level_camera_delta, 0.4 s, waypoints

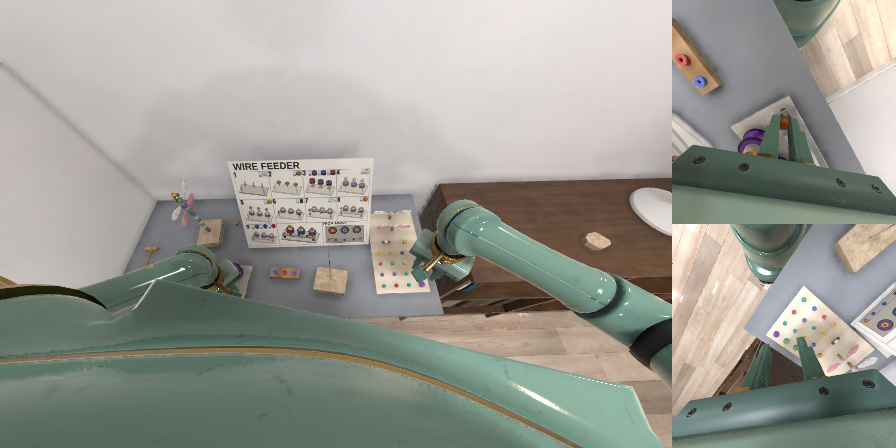R 218 529 186, 0 100 0, -80 0 60, 36. L -303 657 166, 0 100 0, -71 0 -71, 13. Base. Head 12 59. Camera 721, 0 86 52, 100 0 0

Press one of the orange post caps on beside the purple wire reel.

R500500500500500500499 L501506500500500500487 B500500500 E500500
